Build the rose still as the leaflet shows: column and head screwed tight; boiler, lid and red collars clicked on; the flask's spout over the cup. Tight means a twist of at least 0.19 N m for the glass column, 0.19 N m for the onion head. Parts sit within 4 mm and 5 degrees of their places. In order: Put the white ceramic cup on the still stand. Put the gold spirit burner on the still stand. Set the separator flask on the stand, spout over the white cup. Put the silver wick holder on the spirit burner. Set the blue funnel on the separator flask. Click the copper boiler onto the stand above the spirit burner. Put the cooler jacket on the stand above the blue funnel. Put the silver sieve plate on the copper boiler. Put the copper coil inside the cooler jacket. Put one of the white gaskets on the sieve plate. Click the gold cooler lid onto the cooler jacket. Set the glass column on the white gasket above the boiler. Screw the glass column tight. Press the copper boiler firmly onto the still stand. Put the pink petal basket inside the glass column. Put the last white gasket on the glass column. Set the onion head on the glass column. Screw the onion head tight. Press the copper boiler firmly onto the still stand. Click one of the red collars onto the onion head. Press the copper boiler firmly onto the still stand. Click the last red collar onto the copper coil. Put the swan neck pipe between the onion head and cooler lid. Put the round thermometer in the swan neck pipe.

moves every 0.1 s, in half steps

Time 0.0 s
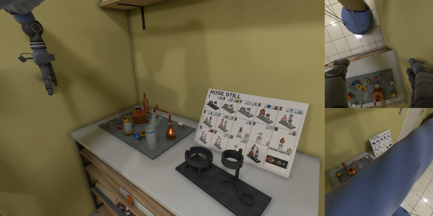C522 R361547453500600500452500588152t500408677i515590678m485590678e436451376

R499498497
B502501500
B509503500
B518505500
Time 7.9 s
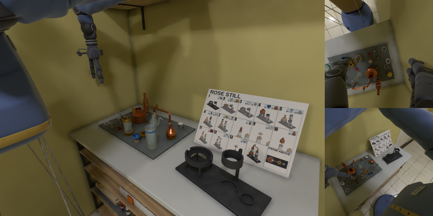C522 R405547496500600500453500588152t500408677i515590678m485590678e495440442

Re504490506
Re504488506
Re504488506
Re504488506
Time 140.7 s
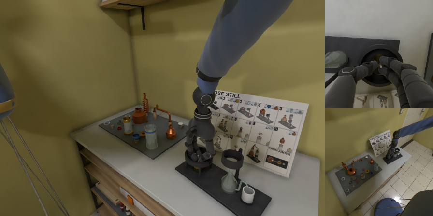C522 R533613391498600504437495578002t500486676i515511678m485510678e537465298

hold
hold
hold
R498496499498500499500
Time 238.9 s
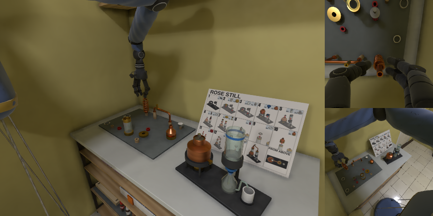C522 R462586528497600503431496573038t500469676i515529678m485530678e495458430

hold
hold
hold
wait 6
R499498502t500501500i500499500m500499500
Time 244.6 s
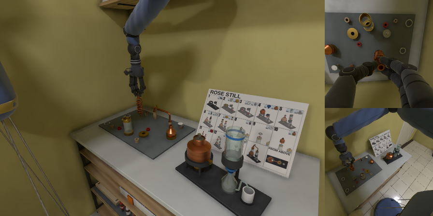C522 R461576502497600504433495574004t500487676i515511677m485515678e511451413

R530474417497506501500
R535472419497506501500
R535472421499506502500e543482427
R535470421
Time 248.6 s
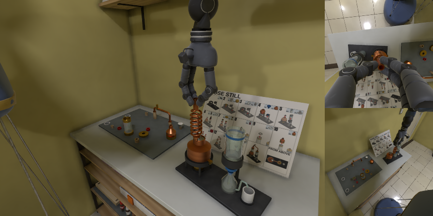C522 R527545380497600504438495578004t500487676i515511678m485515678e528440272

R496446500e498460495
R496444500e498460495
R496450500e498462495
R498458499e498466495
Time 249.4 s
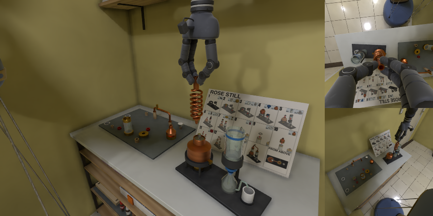C522 R527527380497600504438495578004t500487676i515511678m485515678e528424272

R496466500e500462496
R496480500e500480496
Re498496495
Rt500507497i500496498m500491497
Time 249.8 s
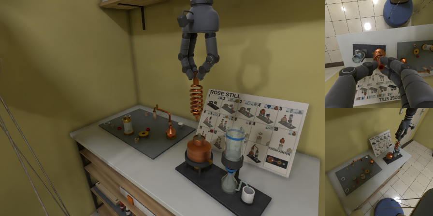C522 R527524380497600504438495578004t500487676i515511678m485515678e528418272

hold
hold
R504494496
R513494491501500503500
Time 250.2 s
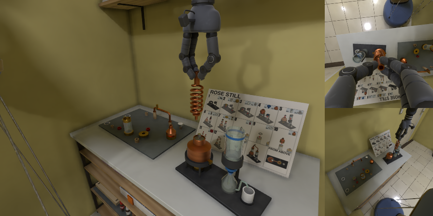C522 R528524379497600504438495578003t500487676i515510678m485515678e528418272

R523494485
R531496478501500503500
R542494474
R547492472499500502500
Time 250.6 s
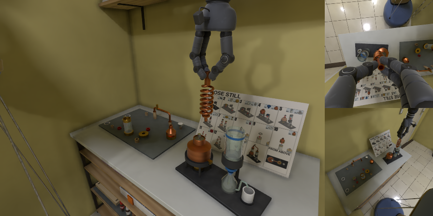C522 R537524374494600505438493578003t500487676i515510678m485515678e526421267

R547492472500500504500
R546494476e494502486
R544496475
R543496477
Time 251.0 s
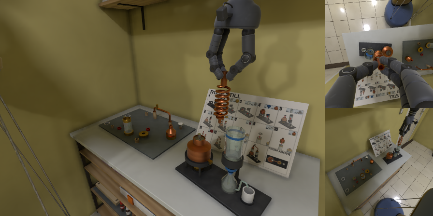C522 R547524369492600505438491578003t500487676i515510678m485515678e525421264

R536500477
R532500480
R527506482
R521510486500500500500
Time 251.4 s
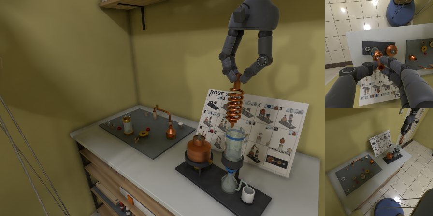C522 R554525365492600505438491578003t500487676i515510678m485515678e524423262

R512514488
R506518492
R501518498
R497516501
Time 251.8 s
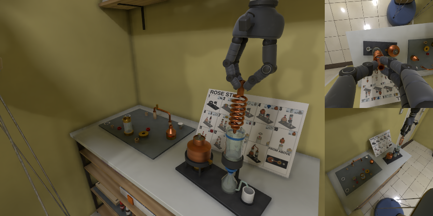C522 R556530364491600505438491578003t500487676i515510678m485515678e524424262

R497510501
R498506499
hold
hold
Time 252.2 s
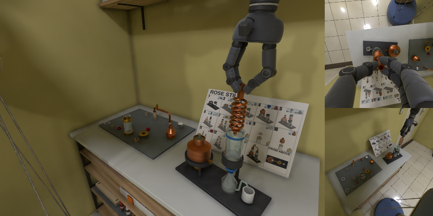C522 R557532364492600505438491578003t500487676i515510678m485515678e524425262

R496496500
hold
hold
hold
hold
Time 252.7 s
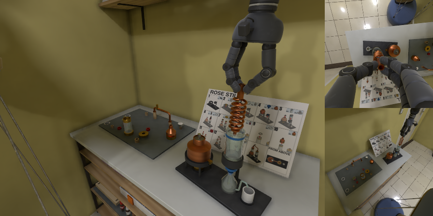C522 R556532364492600505438491578003t500487676i515510678m485515678e524425262

hold
hold
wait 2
R497500501
R497504501
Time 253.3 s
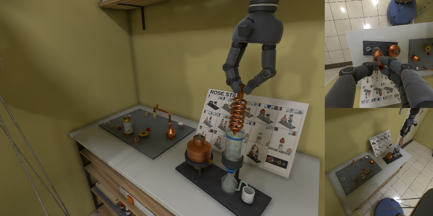C522 R557532364492600505438491578003t500487676i515510678m485515678e524425262

R498514499
R498524499
R498534499e504502511
R496540500
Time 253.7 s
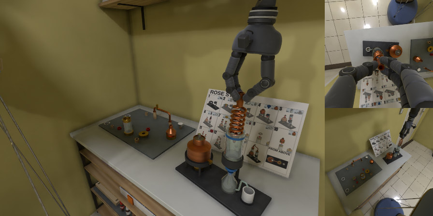C522 R557539364492600505438491578003t500487676i515510678m485515678e525425264

R496540500
R496540500
R496536498
R497534501
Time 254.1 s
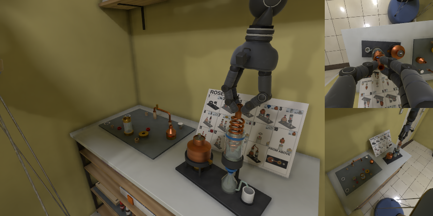C522 R557548364491600504438491578003t500487676i515510678m485515678e526427266

R498530499
R497526501
R496520500i500497499m500490496
R495512502
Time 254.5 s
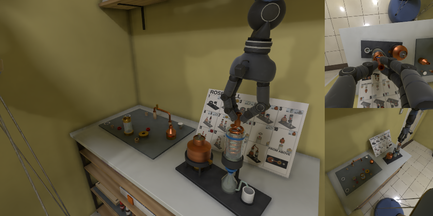C522 R557555364492600505438491578003t500487676i515510678m485515678e527428267

hold
R496498500
hold
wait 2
R497498501
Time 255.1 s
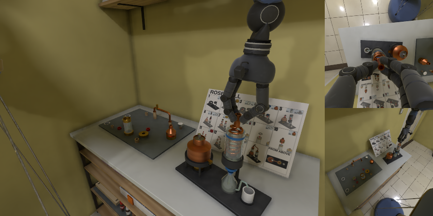C522 R557555364492600505438491578003t500487676i515511678m485515678e527428267

R497502501
R497502501
R496502500
R496502500
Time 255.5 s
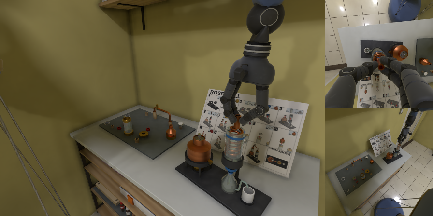C522 R557557364492600505438491578003t500487676i515511678m485515678e527428268

R496502498
R498502499e501512503
R496504498
R496504498
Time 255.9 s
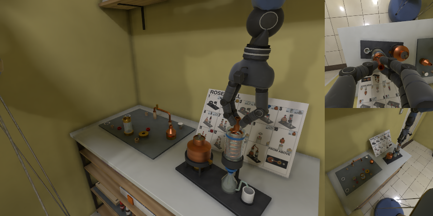C522 R557558364492600505438491578003t500487676i515511678m485515678e527430268

R497500501
R496500500
R496502500
R497504501
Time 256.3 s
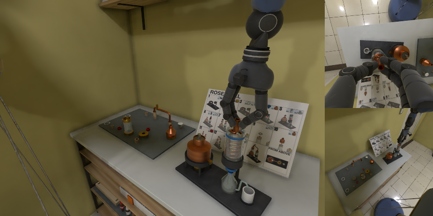C522 R557559364492600505438491578003t500487676i515511678m485515678e527430268

R498504499
R498502499
R496502498
R496500500
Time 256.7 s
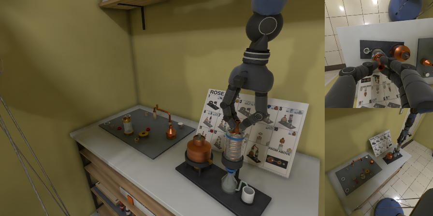C522 R557561364492600505438491578003t500487676i515511678m485514678e527431268

R496496500
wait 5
Rt500506498m500492496
R496498498t500503499i500499499m500496498
R496500498t500499500i500501500m500501500
R497502496
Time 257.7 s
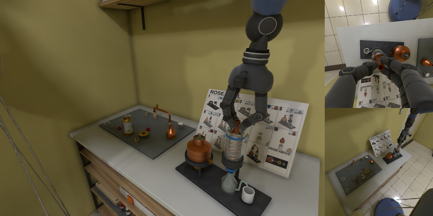C522 R557561364492600505438491578004t500486676i515511678m485515677e527431268

R497502496t500498500i500502500m500502500
R497502496t500500499i500501500m500501500
Rt500497500i500504500m500503500
Rt500492500i500511500m500507500
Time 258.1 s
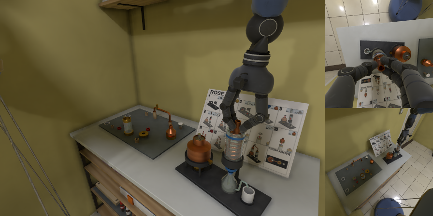C522 R557562363492600505438491578008t500484676i515513678m485518678e527431268

R497498501t500491500i500512500m500509500
Rt500495500m500507500
Ri500502500m500501500
Rt500495500i500505500m500503500
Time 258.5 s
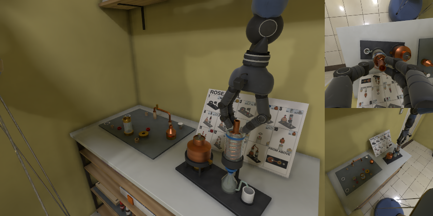C522 R557562363492600505438491578025t500477676i515524678m485525678e527431268

R496494500t500494500i500504500
R495492502
R495492502t500495500i500504500m500504500
R495490502
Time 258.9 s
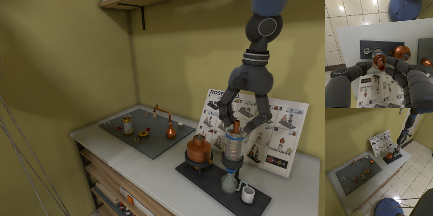C522 R557561363492600505438491578035t500471676i515528678m485528678e527431268

R496490500
R496488500
Ri500501500
hold
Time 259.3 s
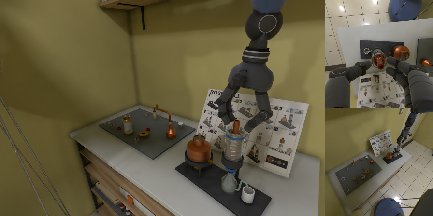C522 R556560364492600505438491578039t500468676i515530678m485530678e527431267

hold
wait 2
R497490501t500499500
R495484502i500501500m500501500
R492478503
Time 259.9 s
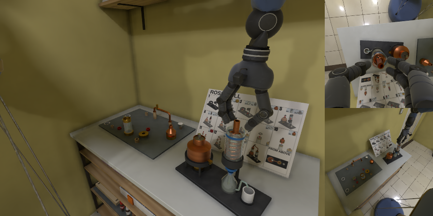C522 R556558364492600505438491578040t500468676i515531678m485530678e527430267

R487476505t500498500i500502500m500502500
R478476514
R467476522t500498500i500502500m500502500
R456480534
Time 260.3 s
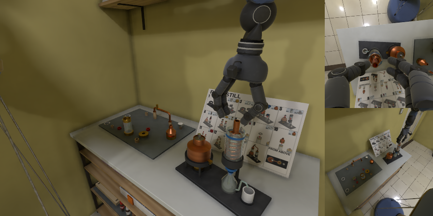C522 R552554366492600505438491578044t500466676i515532678m485532678e527430267

R447486540t500498500i500502500m500502500
R436494549e514490534
R427500553t500498500i500502500m500502500
R427500558
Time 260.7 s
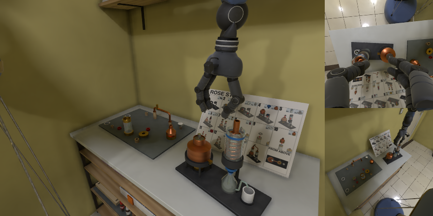C522 R540553377492600505438492578048t500464676i515534678m485534678e530428274

R430502557m500502500
R432506560500498500500t500499500i500501500m500501500
R434510561i500501500m500501500e521496566
R437514565500498500500e522496573
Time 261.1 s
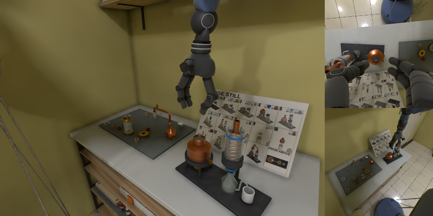C522 R526555389493600504438492578050t500463676i515535678m485536678e534427287

R442514567500496500500t500499500i500501500m500501500e520500577
R444518568501496498500e518504580
R447520567501496498500t500499500i500501500m500501500e515510583
R446516569501496498500e512508588
